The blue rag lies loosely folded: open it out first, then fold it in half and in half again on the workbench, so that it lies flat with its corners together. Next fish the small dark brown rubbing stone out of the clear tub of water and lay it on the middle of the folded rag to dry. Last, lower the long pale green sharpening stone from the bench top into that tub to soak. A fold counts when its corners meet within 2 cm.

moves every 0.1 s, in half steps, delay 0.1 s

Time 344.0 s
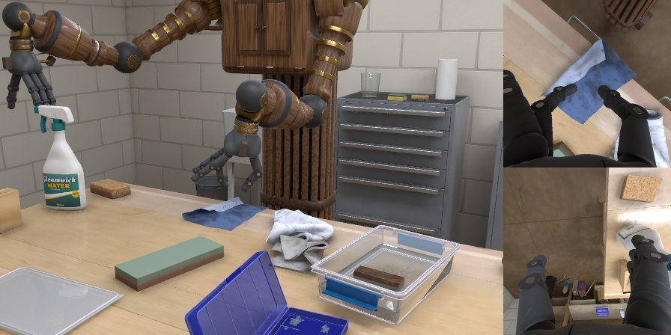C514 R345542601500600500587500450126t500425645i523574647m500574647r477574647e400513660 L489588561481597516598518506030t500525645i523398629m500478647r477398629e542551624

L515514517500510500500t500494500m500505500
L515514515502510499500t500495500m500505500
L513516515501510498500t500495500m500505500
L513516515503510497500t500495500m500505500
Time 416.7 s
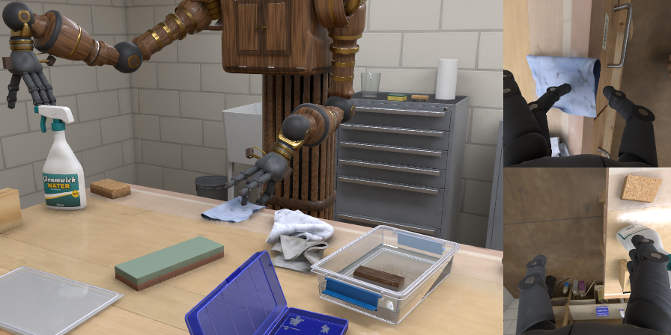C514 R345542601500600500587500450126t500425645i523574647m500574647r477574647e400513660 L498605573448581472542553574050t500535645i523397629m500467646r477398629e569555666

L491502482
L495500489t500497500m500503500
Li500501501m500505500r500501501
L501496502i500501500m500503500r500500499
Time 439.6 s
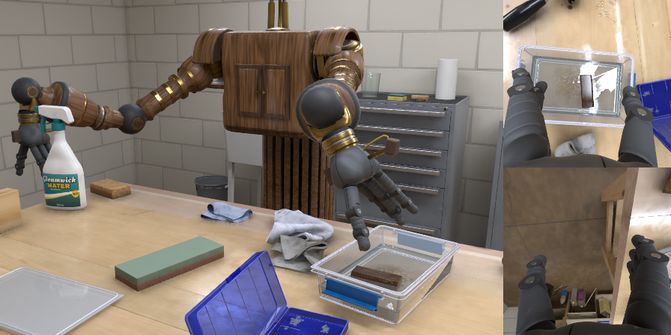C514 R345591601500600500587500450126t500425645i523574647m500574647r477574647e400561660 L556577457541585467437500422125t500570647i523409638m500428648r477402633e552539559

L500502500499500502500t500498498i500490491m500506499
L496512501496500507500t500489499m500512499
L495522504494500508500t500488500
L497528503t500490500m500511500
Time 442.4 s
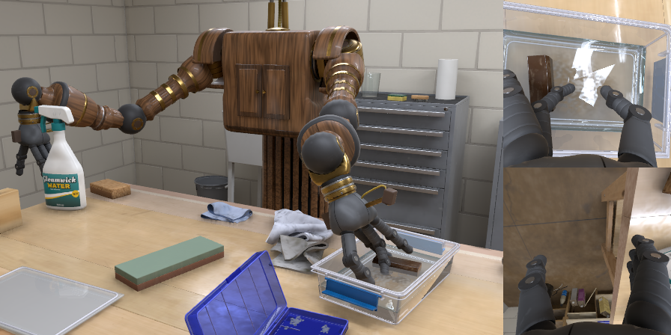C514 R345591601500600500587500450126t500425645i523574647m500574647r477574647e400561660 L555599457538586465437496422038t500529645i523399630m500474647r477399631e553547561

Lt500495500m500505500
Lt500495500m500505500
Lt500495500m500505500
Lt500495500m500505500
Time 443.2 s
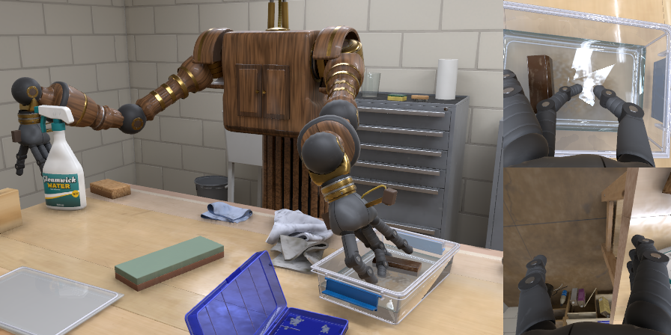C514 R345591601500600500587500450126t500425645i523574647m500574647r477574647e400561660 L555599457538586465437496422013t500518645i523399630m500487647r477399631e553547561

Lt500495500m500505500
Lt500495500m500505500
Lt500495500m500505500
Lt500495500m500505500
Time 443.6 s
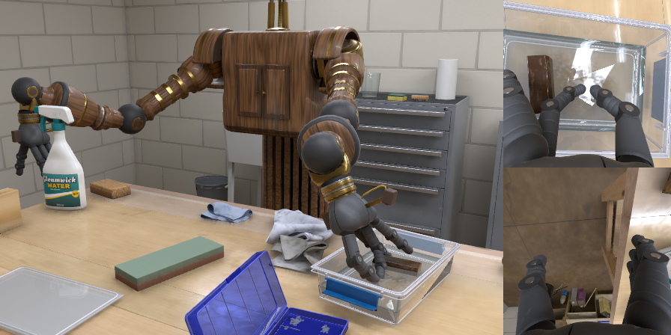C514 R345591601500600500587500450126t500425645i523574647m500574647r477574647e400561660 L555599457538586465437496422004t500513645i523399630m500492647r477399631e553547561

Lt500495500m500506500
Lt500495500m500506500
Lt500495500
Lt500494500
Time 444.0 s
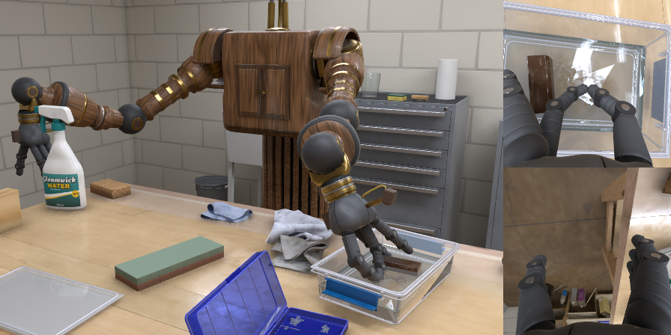C514 R345591601500600500587500450126t500425645i523574647m500574647r477574647e400561660 L555599457538586465437496422000t500509646i523399630m500495648r477399631e553547561

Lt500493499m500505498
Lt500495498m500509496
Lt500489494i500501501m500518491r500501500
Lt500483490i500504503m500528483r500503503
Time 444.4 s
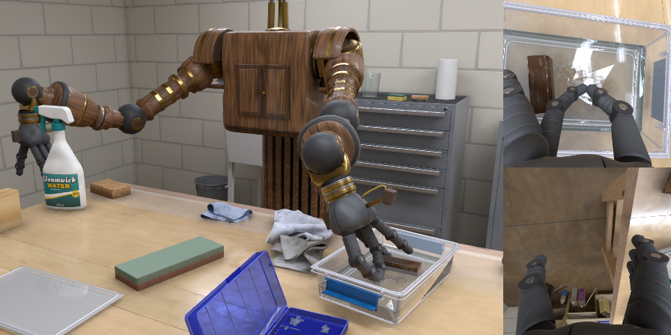C514 R345591601500600500587500450126t500425645i523574647m500574647r477574647e400561660 L555599457538586465437496422000t500508646i523399630m500494649r477399631e553547561

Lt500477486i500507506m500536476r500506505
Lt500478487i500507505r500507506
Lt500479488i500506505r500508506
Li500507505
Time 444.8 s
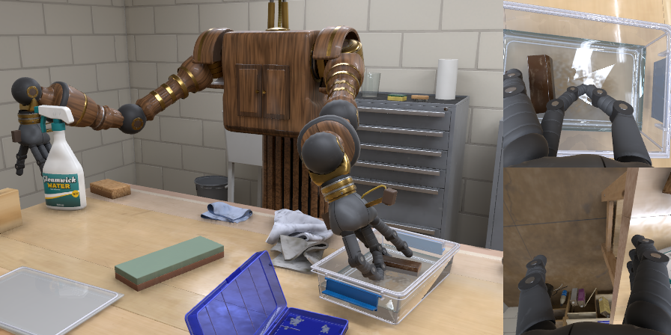C514 R345591601500600500587500450126t500425645i523574647m500574647r477574647e400561660 L555599457538586465437496422000t500506645i523406637m500495648r477405636e553547561

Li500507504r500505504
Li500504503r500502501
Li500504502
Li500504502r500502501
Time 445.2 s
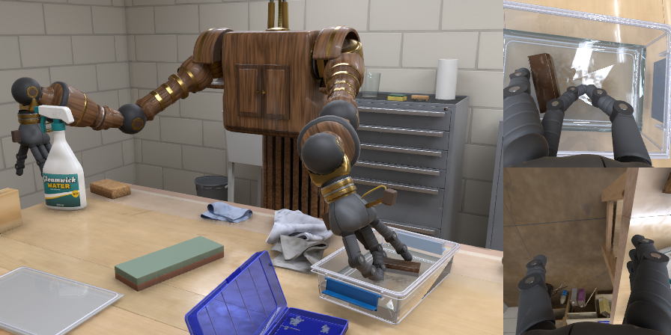C514 R345591601500600500587500450126t500425645i523574647m500574647r477574647e400561660 L555599457538586465438496422000t500506645i523412640m500495648r477410639e553547561

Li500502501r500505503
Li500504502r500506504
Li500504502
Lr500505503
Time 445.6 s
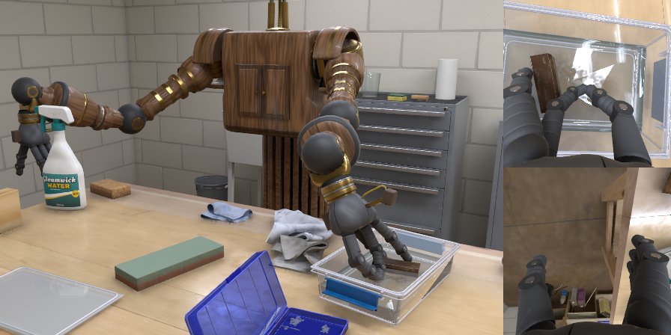C514 R345591601500600500587500450126t500425645i523574647m500574647r477574647e400561660 L555599457538585465438496422000t500506645i523416642m500495648r477411640e553547561

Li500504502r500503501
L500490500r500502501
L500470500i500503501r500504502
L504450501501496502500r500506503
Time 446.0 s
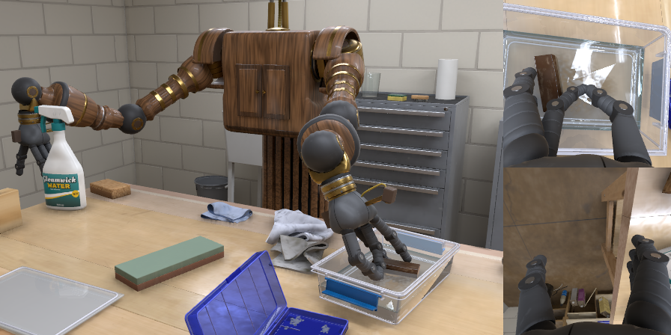C514 R345591601500600500587500450126t500425645i523574647m500574647r477574647e400561660 L555597457538586465437496422000t500506645i523419644m500495648r477413641e553547561

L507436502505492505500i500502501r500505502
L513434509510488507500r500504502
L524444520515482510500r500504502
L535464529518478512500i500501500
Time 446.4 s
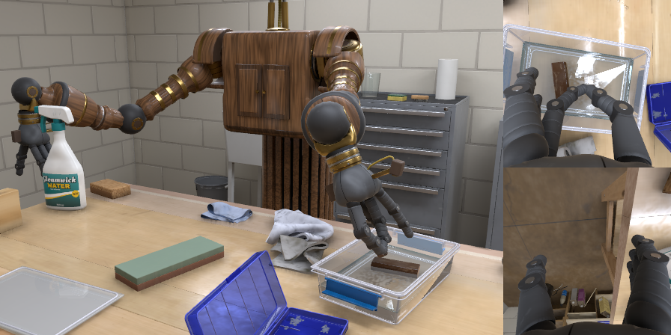C514 R345591601500600500587500450126t500425645i523574647m500574647r477574647e400561660 L558583460536590474445498416000t500506645i523422645m500495648r477420644e554539558

L541484534517478510500t500501500i500499499m500502499r500501500
L536498533513482509500i500489494m500500499r500490495
L529506527508488506500t500501500i500483490m500499499r500484491
L518506520t500499499i500483489m500502498r500483489
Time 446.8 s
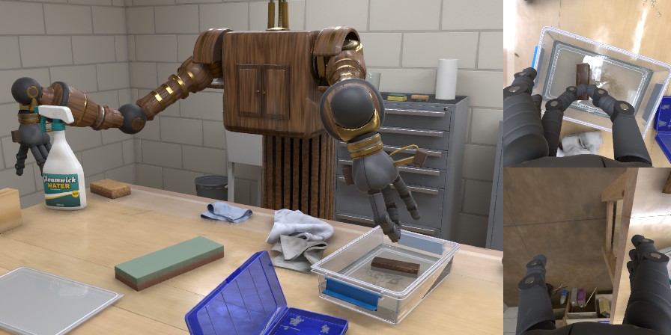C514 R345591601500600500587500450126t500425645i523574647m500574647r477574647e400561660 L565582466533594487456503410000t500508645i523416642m500493648r477416642e559538558

Lt500498498i500488492m500505497r500489492
Lt500497498i500495497m500506497r500495496
Lt500496498i500501501m500506497r500501501
Li500504503r500504503
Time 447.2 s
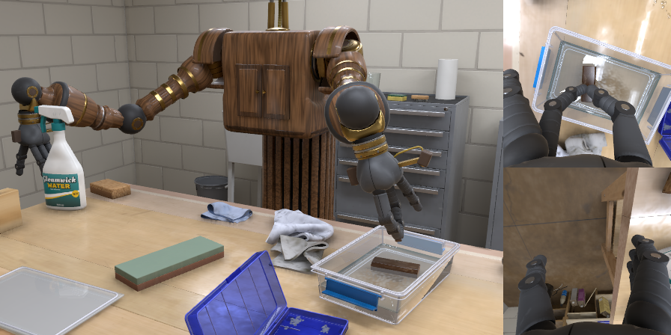C514 R345591601500600500587500450126t500425645i523574647m500574647r477574647e400561660 L566583468533594488457503410000t500508644i523403634m500494647r477403634e561542558

Lt500500501i500504503m500502499r500505503
Lt500514505i500507505m500485505r500508505
Lt500542507i500514508m500463506r500513507
Lt500561501i500518509m500446502r500516508
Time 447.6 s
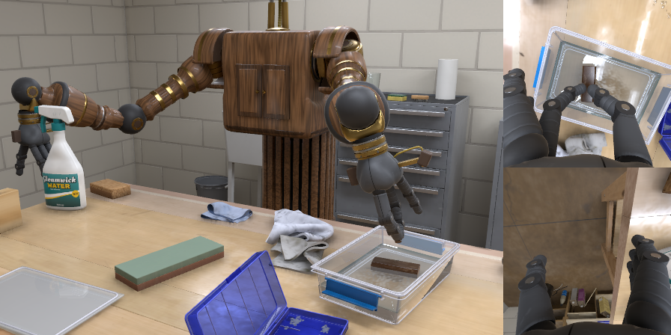C514 R345591601500600500587500450126t500425645i523574647m500574647r477574647e400561660 L566583468533594488457503410010t500514647i523409638m500486650r477410638e561542558

Li500514507m500453498r500514507
Lt500533494i500508504m500470496
Lt500518495i500504502m500481495
Lt500511496m500489496
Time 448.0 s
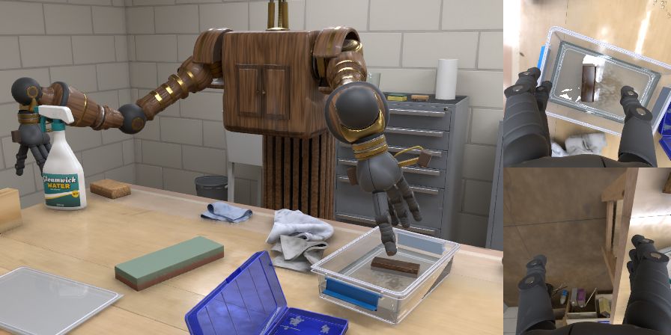C514 R345591601500600500587500450126t500425645i523574647m500574647r477574647e400561660 L566582468533594488457503410121t500570647i523425646m500432650r477426646e561542558

Lt500508497m500494497
Lt500504498m500498498
Lt500501499
hold
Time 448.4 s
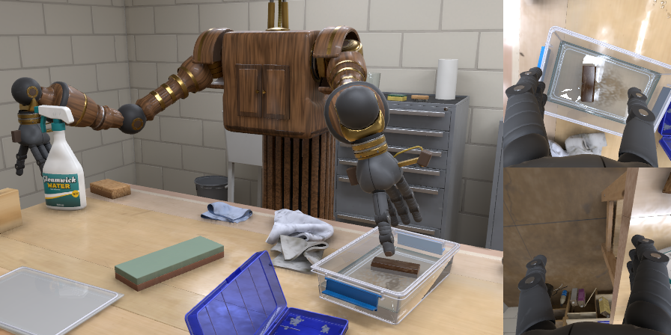C514 R345591601500600500587500450126t500425645i523574647m500574647r477574647e400561660 L566582468533594488457503410126t500576645i523426647m500426647r477426647e561542558

L500502500t500492500i500509500m500508500r500509500
L499506498t500488500i500512500m500512500r500512500
L499510498t500489500i500511500m500511500r500511500
L500516500t500491499i500510499m500511499r500511499
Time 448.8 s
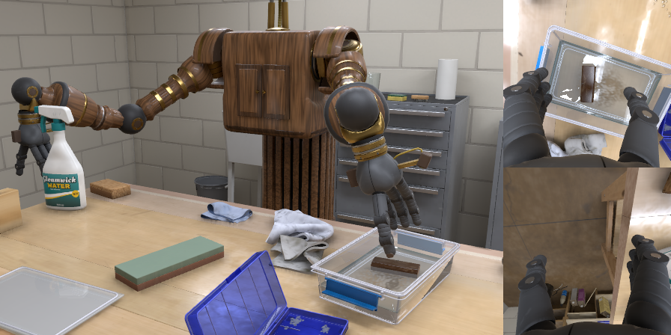C514 R345591601500600500587500450126t500425645i523574647m500574647r477574647e400561660 L566583467533594488457503410113t500567646i523436647m500436647r477436647e561541558

L500522500t500493500i500511500m500511500r500511500
L500524500t500494500i500511500m500511500r500511500
L500526500t500494500i500512500m500512500r500512500
L500528500t500493500i500511500m500512500r500512500
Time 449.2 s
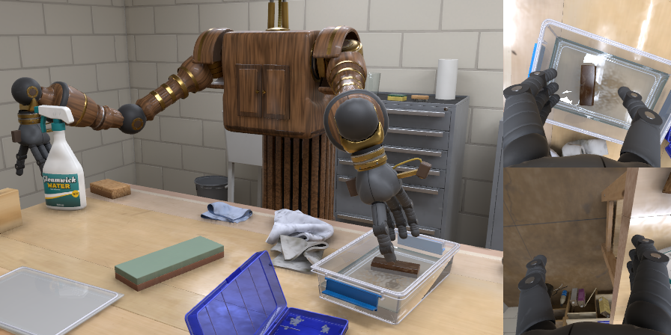C514 R345591601500600500587500450126t500425645i523574647m500574647r477574647e400561660 L566589467533594488457503410089t500558646i523451647m500451647r477451647e560543559

L501528502t500492499i500511500m500512500r500512500
L501526502t500491499i500512500m500512500r500512500
L500526500t500490500i500510500m500505500r500505500
L500524500t500490500i500505500m500505500r500505500
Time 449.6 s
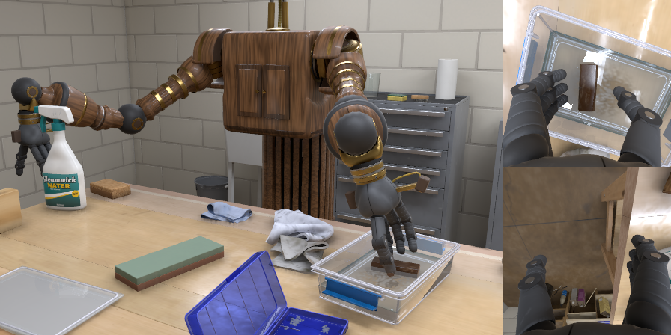C514 R345591601500600500587500450126t500425645i523574647m500574647r477574647e400561660 L566595467533594488457504410067t500549645i523464647m500464647r477464647e560544559

L500520500t500489500i500503500
L501516502t500490500
L500510500t500498500i500504500m500503500r500503500
Lt500492499i500508499m500507499r500507499
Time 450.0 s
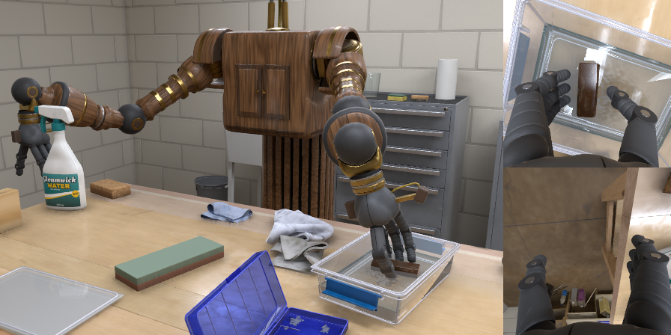C514 R345591601500600500587500450126t500425645i523574647m500574647r477574647e400561660 L566599467533594488457503410055t500539645i523467647m500467647r477466647e560544559

Lt500487497i500512498m500511498r500511498
Lt500480495i500513497m500513497r500515497
Lt500481495i500513497m500513498r500514498
Lt500484496i500511498m500511499r500512499
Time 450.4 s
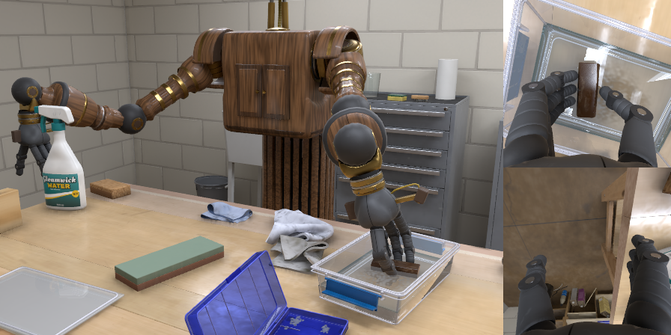C514 R345591601500600500587500450126t500425645i523574647m500574647r477574647e400561660 L566599467533594488457504410027t500524642i523480645m500479645r477479644e560544559

Lt500487497i500511499m500510499r500510499
Li500511498m500510498r500511498
Lt500485496i500511498m500511498r500511498
Lt500484495i500511497m500511497r500511498
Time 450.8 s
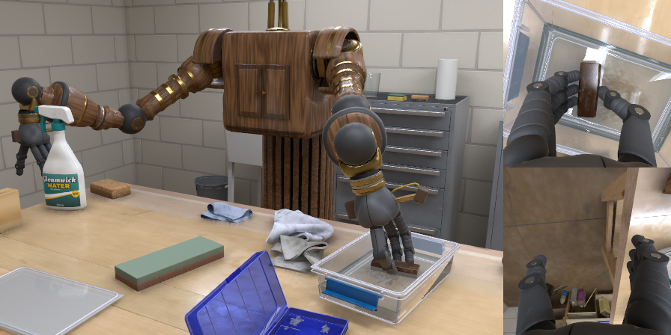C514 R345591601500600500587500450126t500425645i523574647m500574647r477574647e400561660 L566599467533594488457503410026t500525643i523482646m500481646r477481645e560544559

Li500511497m500511497
hold
hold
Lt500482494i500511497m500511497r500511497
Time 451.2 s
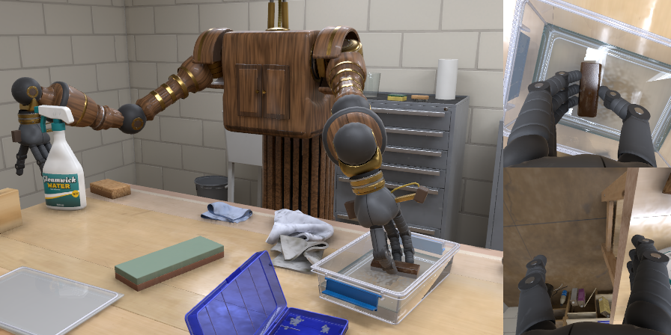C514 R345591601500600500587500450126t500425645i523574647m500574647r477574647e400561660 L566599467533594488457503410026t500525643i523483646m500482646r477482646e560544559

hold
hold
L502496499
L502486499
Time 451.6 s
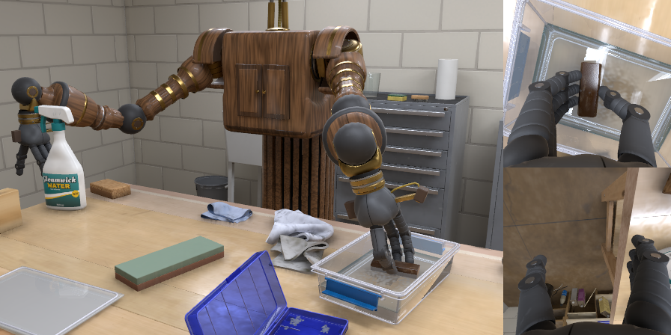C514 R345591601500600500587500450126t500425645i523574647m500574647r477574647e400561660 L566598468533594488457504410026t500525643i523483647m500482647r477482646e560544559

L501472498
L500458500t500487496i500509497m500509497r500509497
L499444502t500488497r500508498
L501436502t500485496r500509497
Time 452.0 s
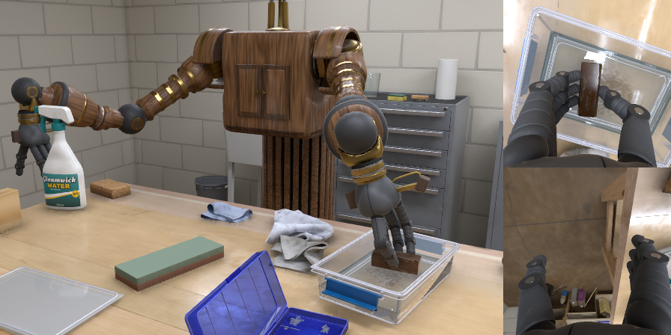C514 R345591601500600500587500450126t500425645i523574647m500574647r477574647e400561660 L566592467533594488457503410026t500526644i523483647m500482647r477482646e560544559

L500434500t500483495i500511497m500511497r500511497
L500442500t500480493i500512496m500511496r500511496
L500464500
Li500511496m500511496
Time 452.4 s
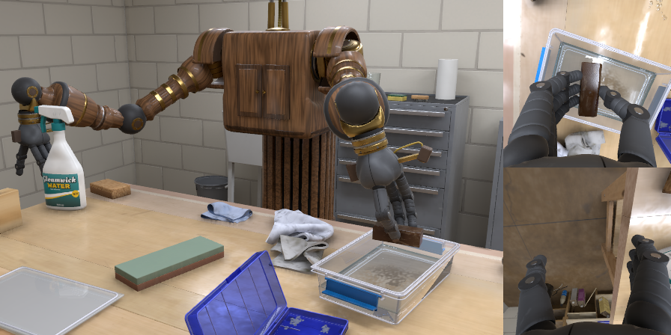C514 R345591601500600500587500450126t500425645i523574647m500574647r477574647e400561660 L566580467532594488457503410026t500526644i523484647m500483647r477483646e560540558

hold
hold
hold
hold
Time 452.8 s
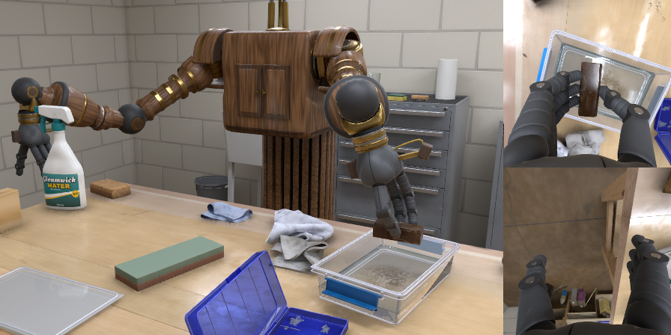C514 R345591601500600500587500450126t500425645i523574647m500574647r477574647e400561660 L566579467533594488457503410026t500526644i523484647m500483647r477483646e560539558

hold
hold
hold
hold
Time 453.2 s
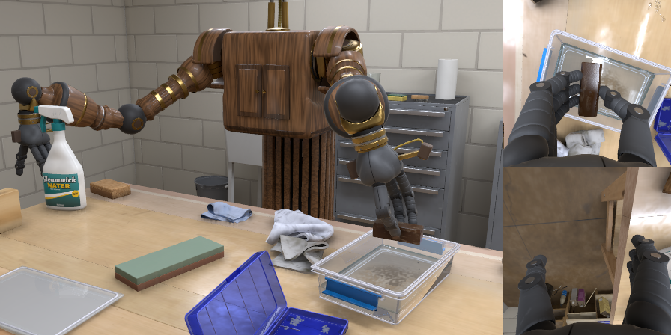C514 R345591601500600500587500450126t500425645i523574647m500574647r477574647e400561660 L566579467533594488457503410026t500526644i523484647m500483647r477483646e560539558

L488496516501512502500
L475494530499524502500
L469494538499528502500
L466494541497532503500
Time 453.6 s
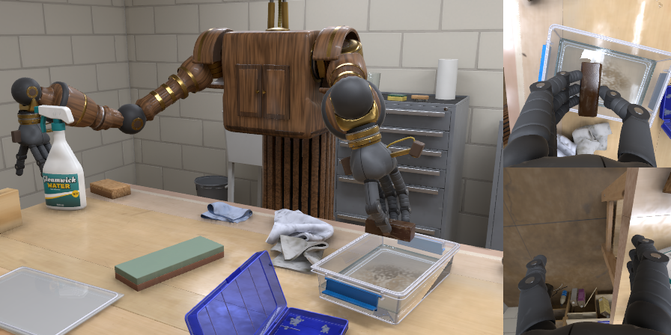C514 R345591601500600500587500450126t500425645i523574647m500574647r477574647e400561660 L562579471530594484447502415026t500526644i523484647m500483647r477483646e562547560

L459496547492540502500
L455498554490544503500
L452500559490548501500
L450500560490550501500
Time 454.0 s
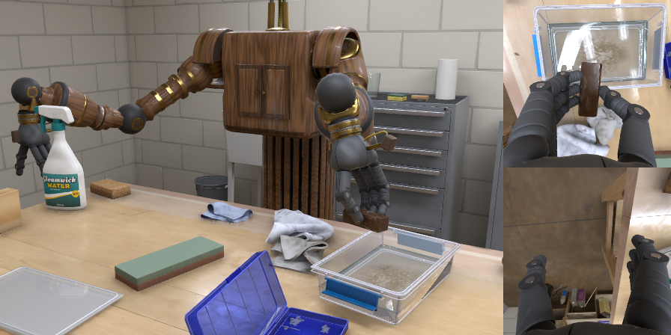C514 R345591601500600500587500450126t500425645i523574647m500574647r477574647e400561660 L551578483520592468421496439026t500526644i523484647m500483647r477483646e567567570

L449500560490550501500
L449500560492550502500
L449500560494550502500
L448500558496548499500
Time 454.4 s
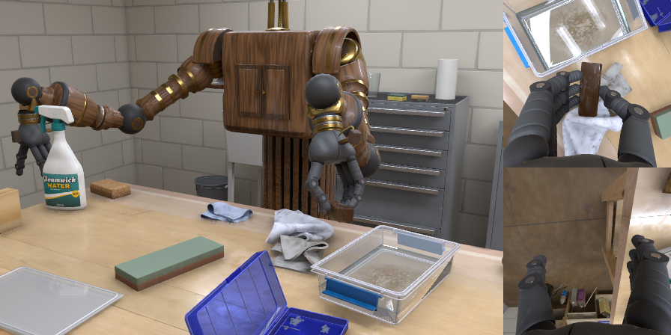C514 R345591601500600500587500450126t500425645i523574647m500574647r477574647e400561660 L540578495505590456404492473026t500526644i523484647m500483647r477483646e571578579

L447502556498548499500
L449502556498548499500
L449502556498548501500
L449502556498548501500
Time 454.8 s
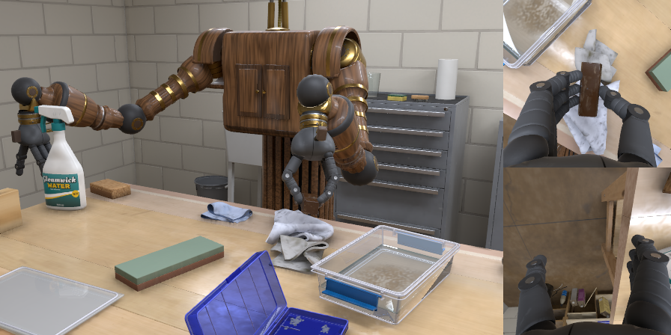C514 R345591601500600500587500450126t500425645i523574647m500574647r477574647e400561660 L528579508490589455401493508026t500526644i523484647m500483647r477483646e571584586

L449502556496548499500
L447504556496548499500
L447504556496548499500
L447504556496548499500
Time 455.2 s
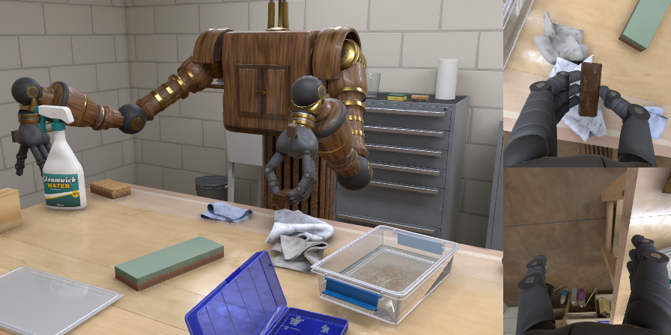C514 R345591601500600500587500450126t500425645i523574647m500574647r477574647e400561660 L518580518477588458408495539026t500526644i523484647m500483647r477483646e569588591

L449504556496548499500
L449506556494548500500
L449508556492546500500
L449508554492546500500
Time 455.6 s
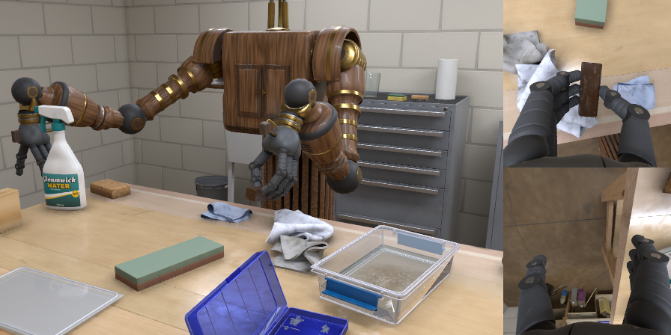C514 R345591601500600500587500450126t500425645i523574647m500574647r477574647e400561660 L505581532462586465431499573026t500526644i523484647m500483647r477483646e561594600

L449510554492546500500
L449512554492546500500
L449514554492546500500
L450520552494548500500
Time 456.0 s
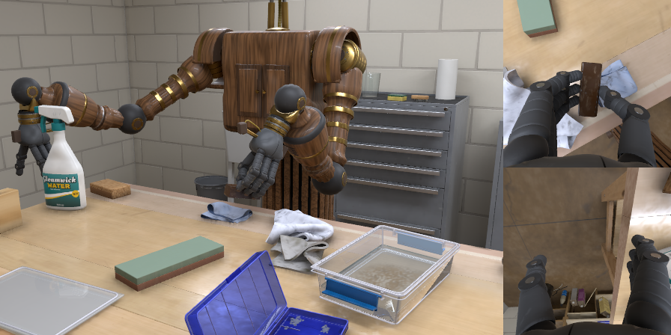C514 R345591601500600500587500450126t500425645i523574647m500574647r477574647e400561660 L493584544452584474460505592026t500526644i523484647m500483647r477483646e552597610

L455532548496548499500
L465532537498540499500
L483518519499522498500
L495504505500506500500
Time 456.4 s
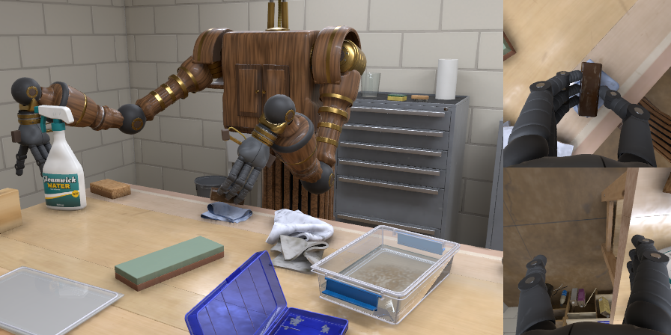C514 R345591601500600500587500450126t500425645i523574647m500574647r477574647e400561660 L485590552447584487487507599026t500526644i523484647m500483647r477483646e546598616

hold
hold
L503508497501500498500
L503520495502500493500
